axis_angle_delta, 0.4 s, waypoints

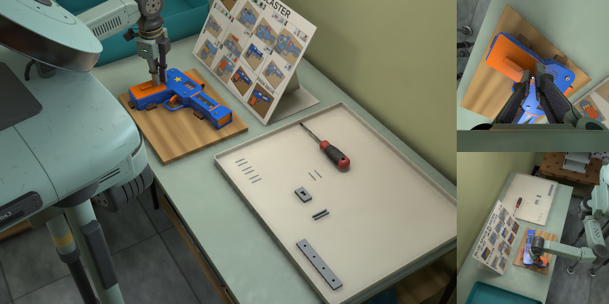R 548 365 79, -1 0 -100, 88 47 0, 8. Base. Camera -41 -734 1004, 43 56 -71, 78 -62 -3

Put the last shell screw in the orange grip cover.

position: 0.6 0.0 0.0; rotation: 0.00 0.00 -1.00 52.4; gripper: 0.0
